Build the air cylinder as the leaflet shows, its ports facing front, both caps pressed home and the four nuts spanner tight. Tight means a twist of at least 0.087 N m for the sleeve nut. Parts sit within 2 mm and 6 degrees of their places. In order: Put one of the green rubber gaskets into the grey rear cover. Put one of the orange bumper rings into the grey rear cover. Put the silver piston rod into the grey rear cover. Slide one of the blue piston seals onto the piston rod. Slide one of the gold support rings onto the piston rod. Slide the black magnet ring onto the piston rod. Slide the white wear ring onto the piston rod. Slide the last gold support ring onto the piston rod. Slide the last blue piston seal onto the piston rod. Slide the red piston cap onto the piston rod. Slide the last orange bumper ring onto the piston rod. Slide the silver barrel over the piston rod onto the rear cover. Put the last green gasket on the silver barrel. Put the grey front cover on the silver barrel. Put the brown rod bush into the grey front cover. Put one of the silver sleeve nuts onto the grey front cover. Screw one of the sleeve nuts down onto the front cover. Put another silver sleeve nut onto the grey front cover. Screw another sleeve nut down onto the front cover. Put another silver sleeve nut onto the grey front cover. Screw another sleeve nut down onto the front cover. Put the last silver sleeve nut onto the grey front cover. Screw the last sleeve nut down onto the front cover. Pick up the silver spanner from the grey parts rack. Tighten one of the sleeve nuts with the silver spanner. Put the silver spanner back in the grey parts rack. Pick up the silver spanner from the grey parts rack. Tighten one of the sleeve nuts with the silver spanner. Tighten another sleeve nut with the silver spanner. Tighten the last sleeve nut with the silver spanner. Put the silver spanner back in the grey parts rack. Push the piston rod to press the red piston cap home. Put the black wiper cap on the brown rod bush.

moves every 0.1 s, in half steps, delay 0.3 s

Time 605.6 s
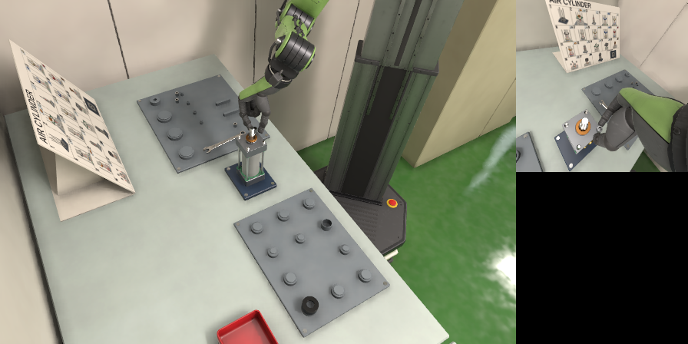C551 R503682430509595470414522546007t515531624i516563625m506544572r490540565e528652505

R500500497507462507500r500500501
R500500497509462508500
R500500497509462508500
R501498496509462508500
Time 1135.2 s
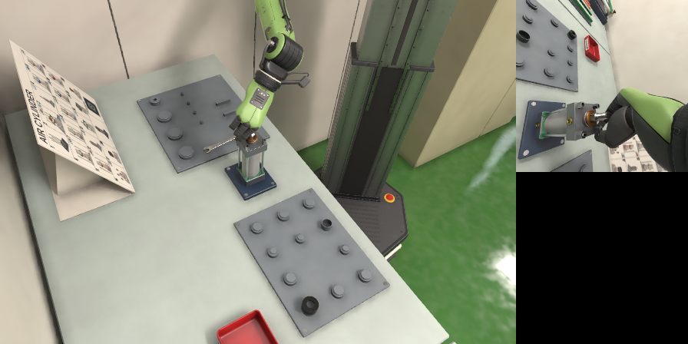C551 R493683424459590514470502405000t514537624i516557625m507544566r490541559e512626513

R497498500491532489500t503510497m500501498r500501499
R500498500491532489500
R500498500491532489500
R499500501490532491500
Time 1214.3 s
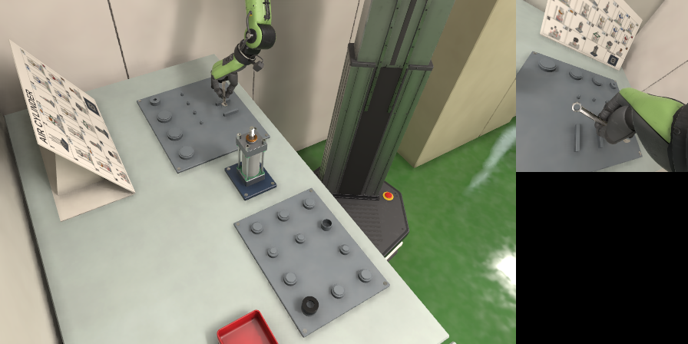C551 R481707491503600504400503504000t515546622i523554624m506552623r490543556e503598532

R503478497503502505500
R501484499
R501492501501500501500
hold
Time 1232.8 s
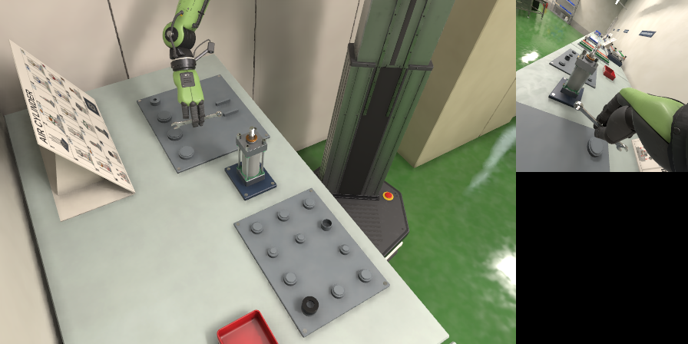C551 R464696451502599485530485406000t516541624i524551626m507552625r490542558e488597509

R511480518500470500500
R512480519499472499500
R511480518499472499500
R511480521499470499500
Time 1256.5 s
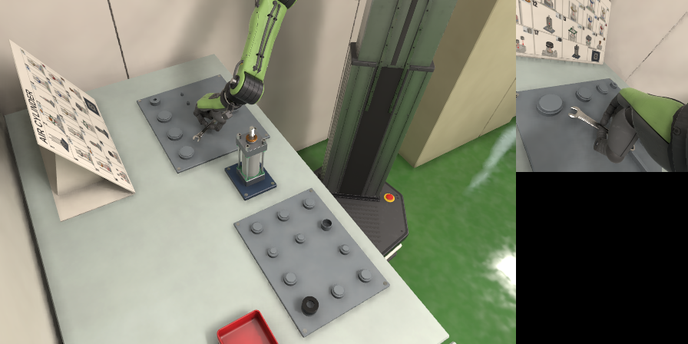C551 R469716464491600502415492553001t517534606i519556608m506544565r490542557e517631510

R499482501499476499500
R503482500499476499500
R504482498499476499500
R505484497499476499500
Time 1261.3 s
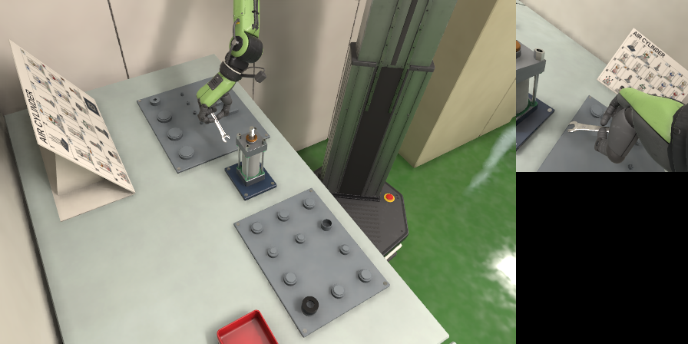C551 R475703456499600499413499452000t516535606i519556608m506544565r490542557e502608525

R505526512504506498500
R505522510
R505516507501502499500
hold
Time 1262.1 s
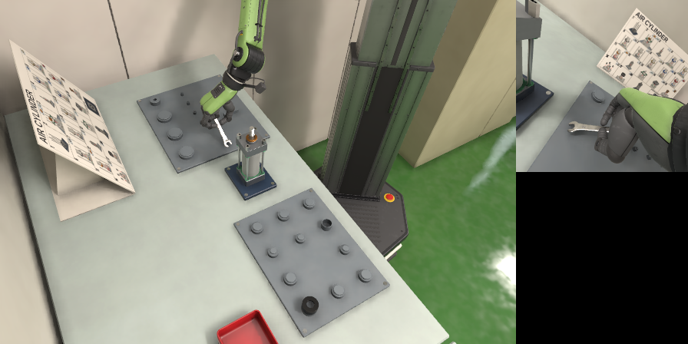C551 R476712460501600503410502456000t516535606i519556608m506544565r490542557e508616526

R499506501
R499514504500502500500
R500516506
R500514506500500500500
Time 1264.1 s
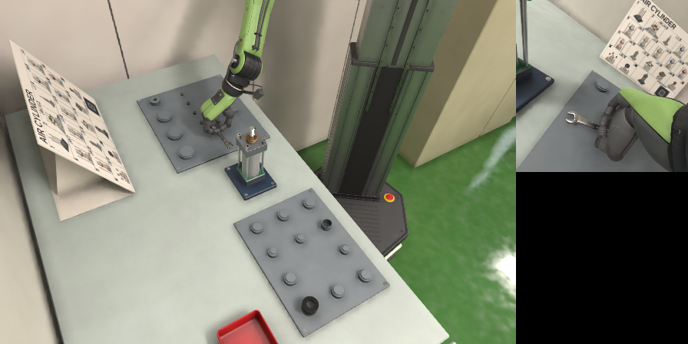C551 R476720463504600502410505457000t518538606i520551607m506543567r490541560e513621525

R499498499499488501500t500495501i499506500
R500498500499486501500t500496500i499504500r500500501
R500500500499486501500t500493500i499506500
R500500500499486501500
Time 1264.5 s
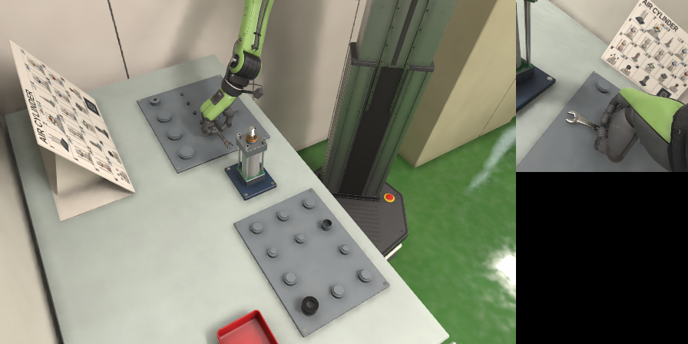C551 R476720463504600502412504452002t518534606i519560608m506543574r490540565e513621525

R500500500499488501500
R500500500500490500500t500499500
R500502500500494500500
hold
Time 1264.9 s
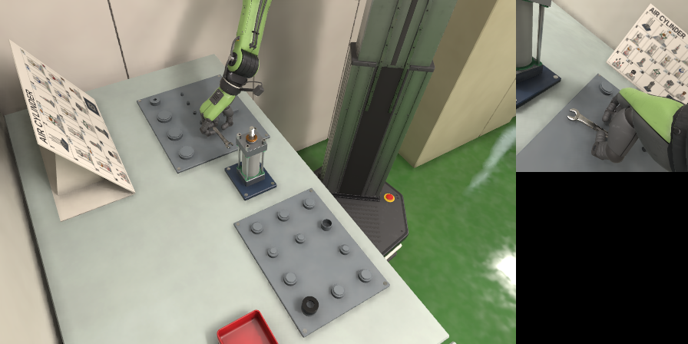C551 R476720463503600502417503444012t518528606i518565608m506544574r490540566e512620526

R501506499500498500500
R501508499
R501510499
R500508500
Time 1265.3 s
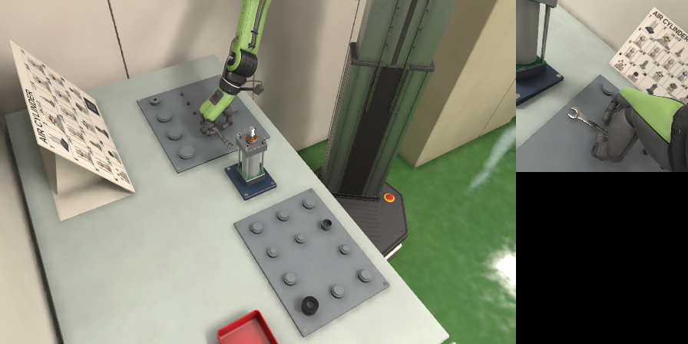C551 R476721463503600502419503441012t518528606i518566608m506544574r490540566e512620526

R500506500
R500504500
hold
hold
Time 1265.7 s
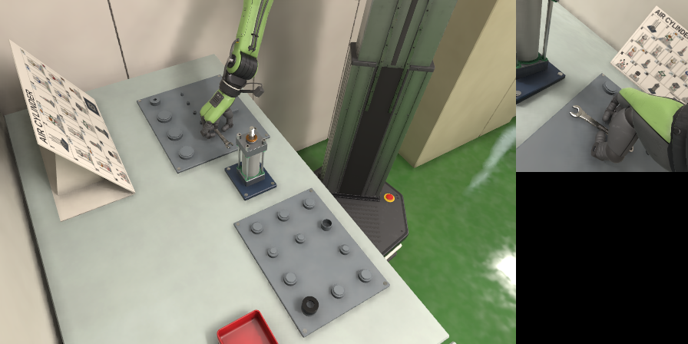C551 R476723463503600502419503441012t518528606i518566608m506544574r490540566e514622525

R500500500
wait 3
R500502500
hold
hold
Rt500503500i500497500
Rt500505500i500496500
Ri500496500
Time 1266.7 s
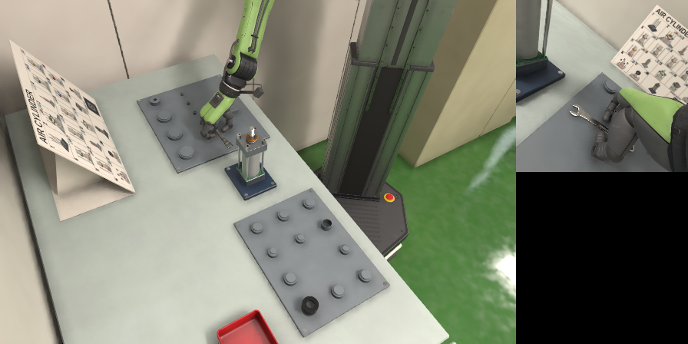C551 R476723463503600502419503441012t518528606i518565607m506544574r490540566e514622525

Rt500503500i501496501
Rt500502500i501496501
Rt500502500i501496500
Rt500502500i500495500
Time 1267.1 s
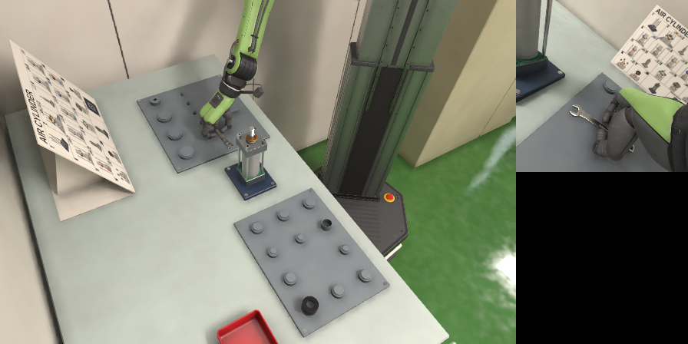C551 R475723463503600502419503441005t518532606i518561607m506544574r490540566e514622525

Rt500503500i500495500
Rt500501500i500498500
Rt500501499i500499499m500500499r500500499
Rt500502498i500497498m500500497r500500497
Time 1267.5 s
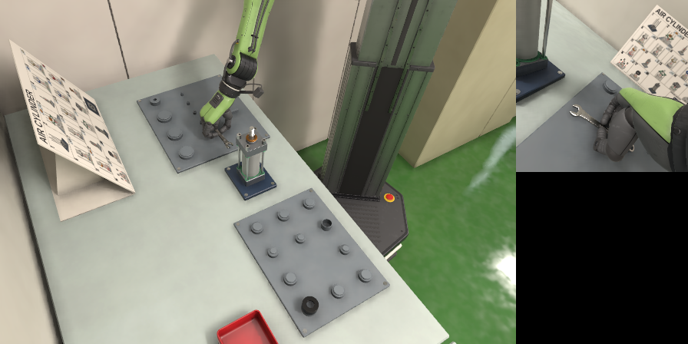C551 R476723463503600502419503441000t518535607i519556608m506544574r490540566e514622525

hold
Rt501504498i501496498m500500497r500500497
Rm500500497r500500497
Rm500500497
Rt500504499m500500497r500500497
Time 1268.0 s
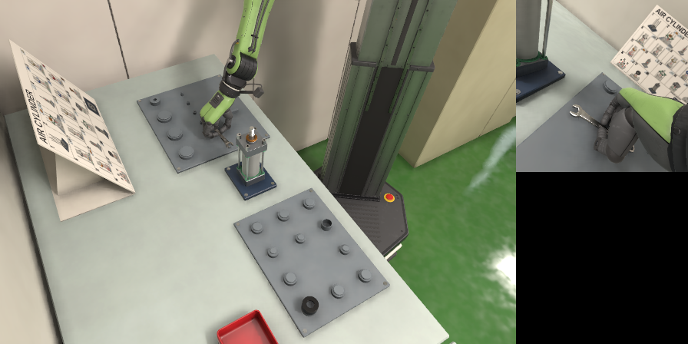C551 R476723463503600502419503441000t517535606i519556607m507544572r490540564e514622525

R503496500
R503492500m500500497r500501498
R500486500
R500484500
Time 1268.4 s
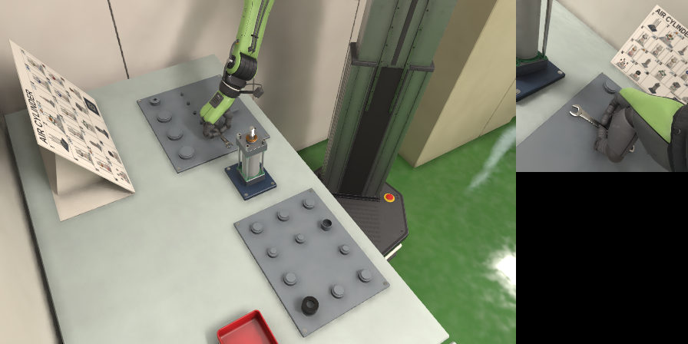C551 R476723463503600502419503441000t518535606i519556607m507544568r490540560e514622525

R500482500m500501499r500501499
R501482501
R501482501
R501484501
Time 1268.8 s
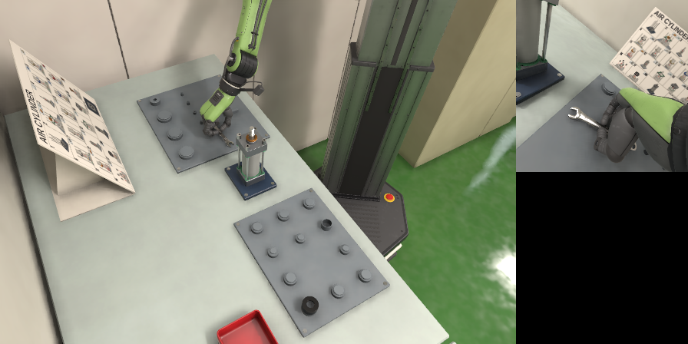C551 R476720463503600502419503441000t517535607i519555607m507544565r490541558e512619526

R501490499
hold
hold
hold
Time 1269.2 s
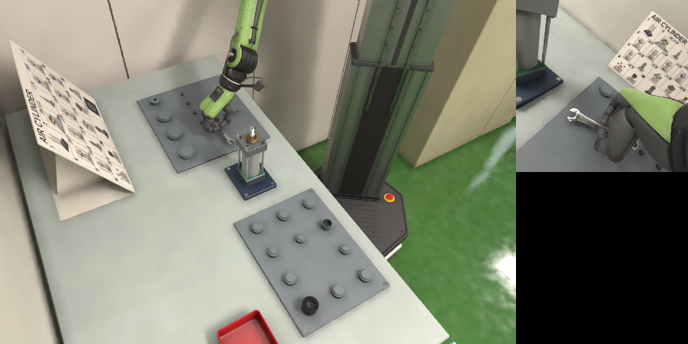C551 R476717463503600502419503441000t517535607i519555607m507545565r490542557e510616527

hold
hold
Rt501505497i500498500
hold
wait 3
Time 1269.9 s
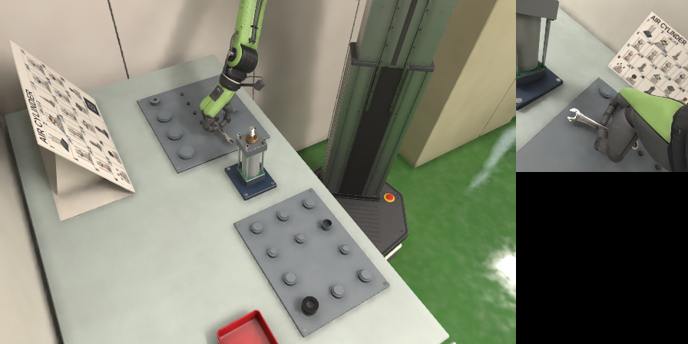C551 R476717463503600502419503441000t517535607i519555607m507545565r490542557e510616527

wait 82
R501490501501504501500
R502480504503506500500
R503470505504510501500
R506462505506512503500
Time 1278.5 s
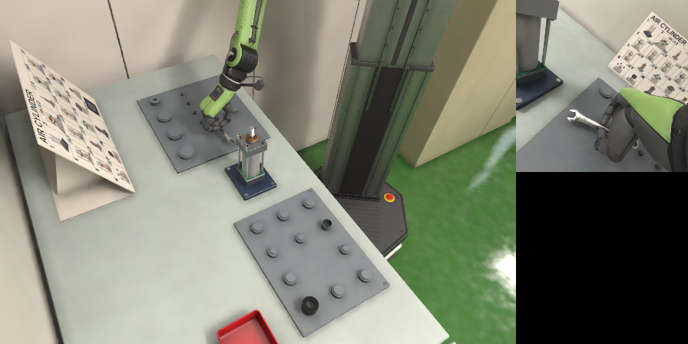C551 R476717463503600502419503441000t517535607i519555607m507545565r490542557e509616527

R509454502506514505500
R513450501506512505500
R514450494505512507500
R514452491503510508500
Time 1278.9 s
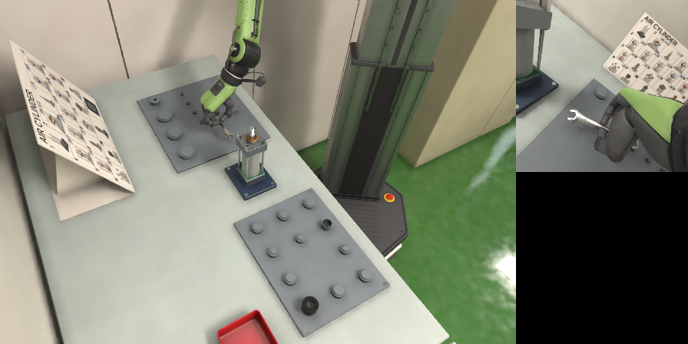C551 R476710464501600505415503448000t517535607i519555607m507545565r490542557e505609528

R511454488502510507500
R509452487500508508500
R509452487502508510500
R511450488502508513500
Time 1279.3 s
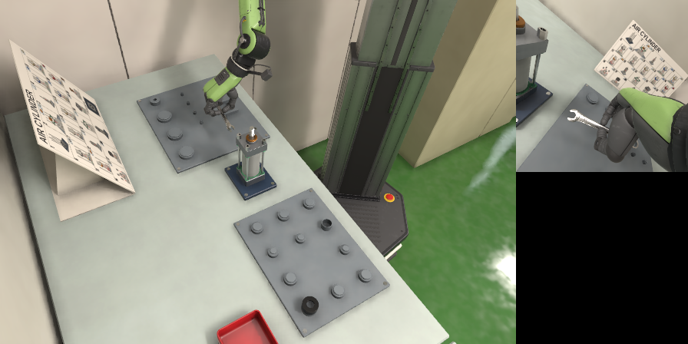C551 R479699463496600508411500455000t517535607i519555607m507545565r490542557e499602527

R514452491502508513500
R519452493502508510500
R525454496502506510500
R528456493503504508500
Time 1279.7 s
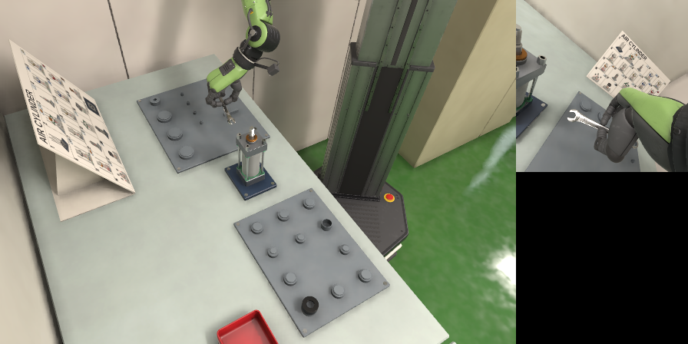C551 R480689460489599509408494461000t517535607i519555607m507545565r490542557e495597523

R525458487503502508500
R522458479500502508500
R517458475499502507500
R516460474497500506500
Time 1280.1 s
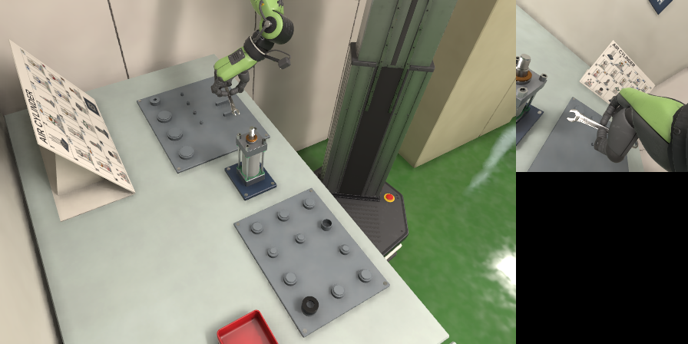C551 R485680459483598511407488464000t517535607i519555607m507545565r490542557e494596521

R513460471497498506500
R512460468497498506500
R515464465497498503500
R519468464496496502500
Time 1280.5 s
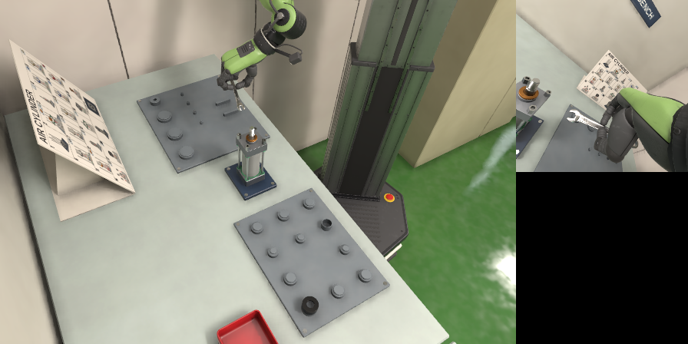C551 R488671454479597510408483465000t517535607i519555607m507545565r490542557e493597519

R525470463497494500500
R528474463497494497500
R528480463498494496500
R529482462498494496500
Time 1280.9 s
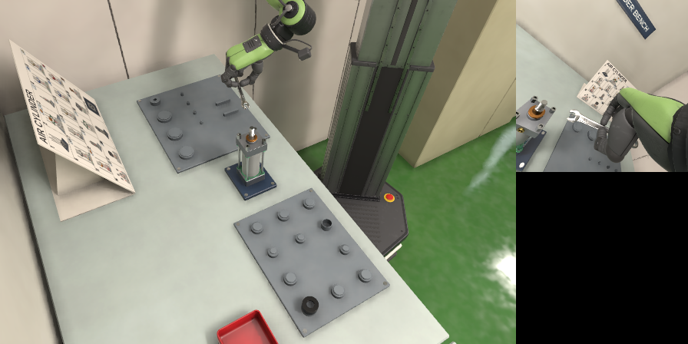C551 R492664446476597508409481463000t517535607i519555607m507545565r490542557e495603517

R528486460500492494500
R527488457498492493500
R527494457500492492500
R529496459500492492500
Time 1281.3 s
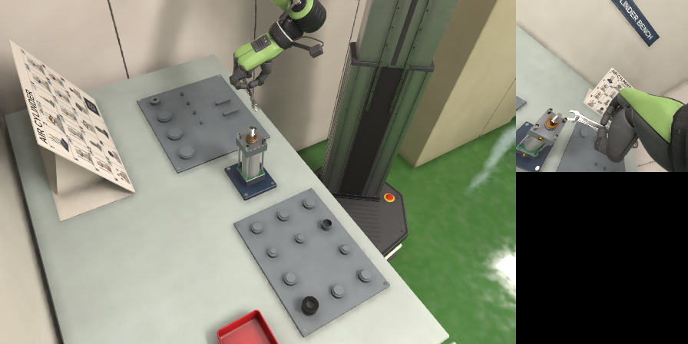C551 R498659438480598506410484459000t517535607i519555607m507545565r490542557e501613514

R529500459502490491500
R530500460502490491500
R532500459502490491500
R532500459502488491500
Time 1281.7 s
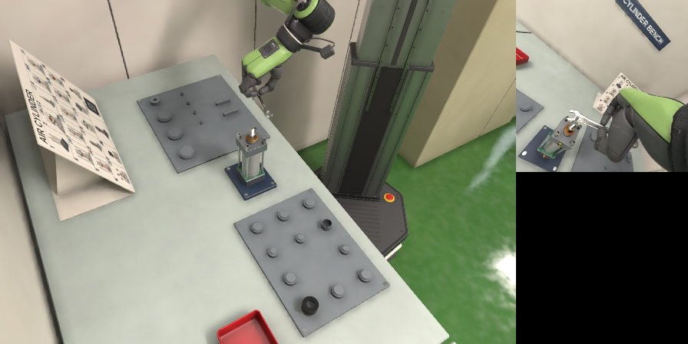C551 R504658430485599505412489454000t517535607i519555607m507545565r490542557e509624508

R532498459502488491500
R530498457502488491500
R530500457505488491500
R530502457508488491500
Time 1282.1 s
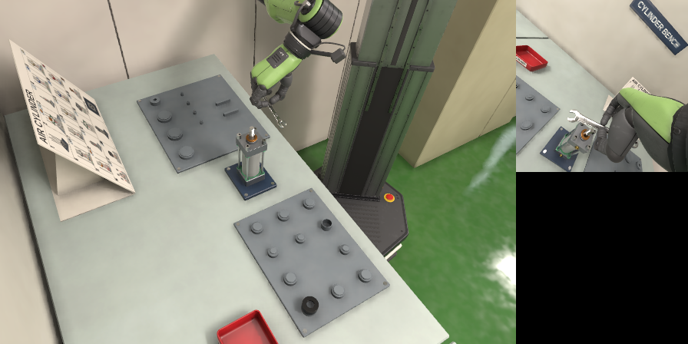C551 R510658421491599506416496446000t517535607i519555607m507545565r490542557e517633499

R532504459508486491500
R532506459509486490500
R530506460509486490500
R530506460509486490500
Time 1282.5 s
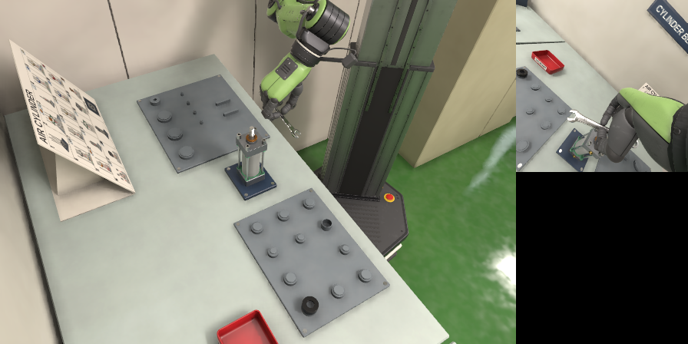C551 R516658412497599510421504439000t517535607i519555607m507545565r490542557e526639488

R529504462510484492500
R528502463510484492500
R528500463510486492500
R529500464510486492500
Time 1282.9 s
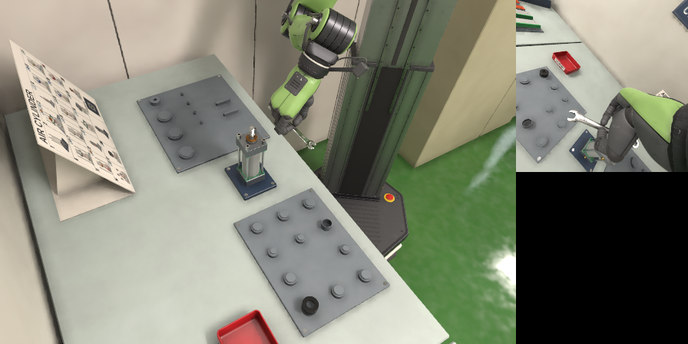C551 R523660404503598517428514432000t517535607i519555608m507545565r490542557e534642477

R527502467510484492500
R525502469510484492500
R525502469510486492500
R524504470510486492500
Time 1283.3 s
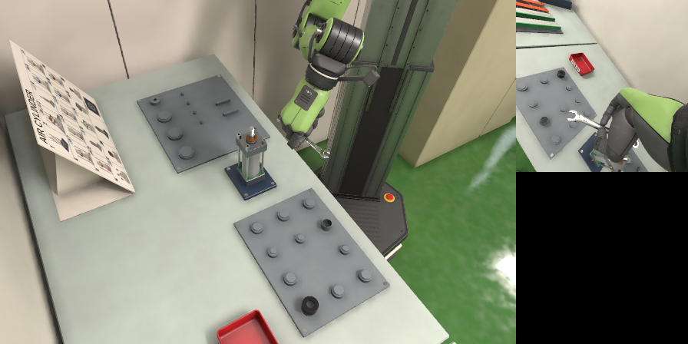C551 R529660397506597525437523426000t517535607i519555608m507545565r490542557e540642467

R524506473511484494500
R526504475511484494500
R524504476510486492500
R524504476510486492500
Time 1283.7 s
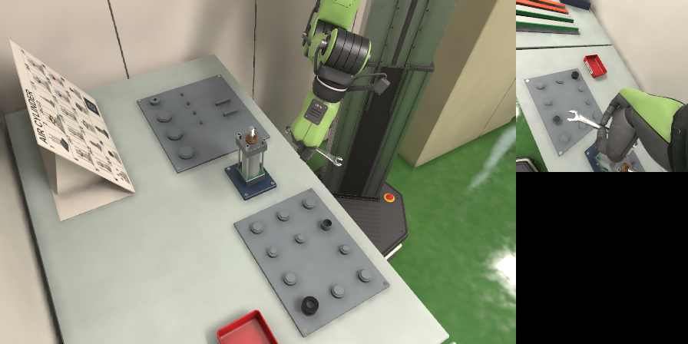C551 R534661391508594533447532421000t517535607i519555608m507545565r490542557e545640459

R522504479511486494500
R519504482510488495500
R515504486507490495500
R511502491505492497500
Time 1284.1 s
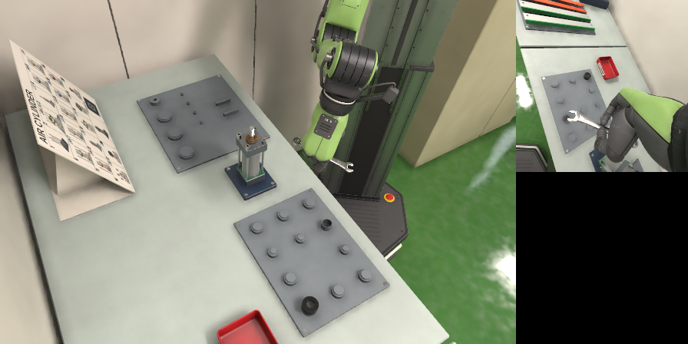C551 R538662387508591540456539419000t517535607i519555608m507545565r490542557e548639453

hold
hold
hold
B500500497
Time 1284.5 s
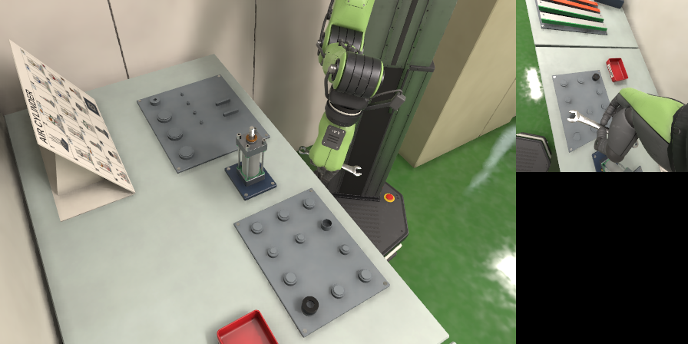C551 R541662384508588547464546419000t517535606i519555608m507545565r490542557e550637448

B500500488
B500500474
B500500459
B500500447
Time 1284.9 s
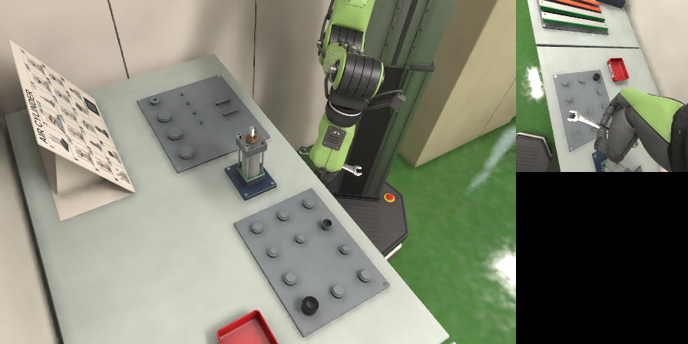C551 R540662385508588546463546419000t517535606i519555608m507545565r490542557e550637449

B500500438
R499500501 B500500430
R499500501500502500500 B500500424
B500500422
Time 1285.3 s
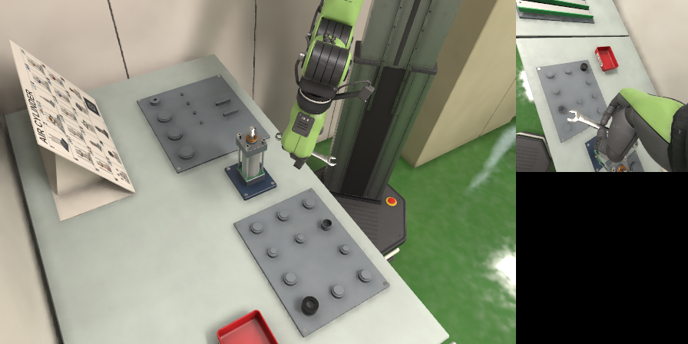C551 R524662396515588545452546425000t517535606i519555608m507545565r490542557e542637458

B500500422
B500500424
B500500429
B500500437
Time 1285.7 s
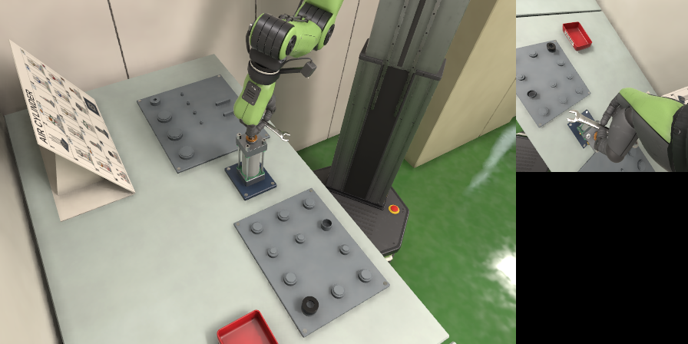C551 R501662419525588540436546438000t517535606i519555608m507545565r490542557e534637475

R501498499 B500500448
B500500460
B500500472
R501500499500498500500 B500500486
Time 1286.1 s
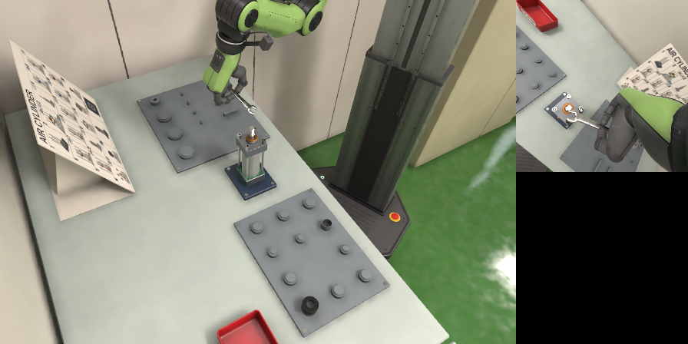C551 R488662441532588535426546451000t517535606i519555608m507545565r490542557e530637490

R503500497
hold
hold
hold
